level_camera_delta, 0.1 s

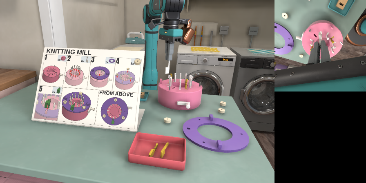R 140 178 899, 0 100 0, -42 0 91, 5. Camera 399, 0 35 94, 100 -1 0

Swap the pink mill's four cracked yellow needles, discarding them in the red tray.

R524510488500461500495
